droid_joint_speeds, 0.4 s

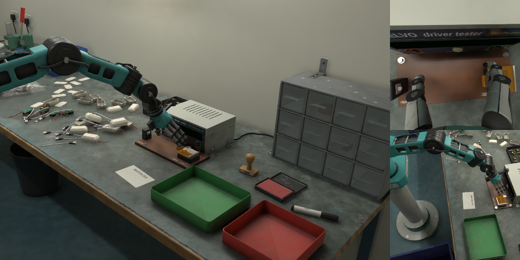R joints 15 71 56 -2 26 75, 742 -190 818, 45 -10 -89, -1 -99 10, 106, tips 0 -64 122, 19 62 123, 0 62 123, -19 64 123. Camera -232 -1186 1495, 68 60 -42, 68 -74 3

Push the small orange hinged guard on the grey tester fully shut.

[0.06, -0.34, 0.30, -0.03, 0.05, -0.04, 0.00, 0.000, 0.000, 0.000, 0.000, 0.000, 0.000, 0.000, 0.000, 0.000, 0.000, 0.007, -0.001]
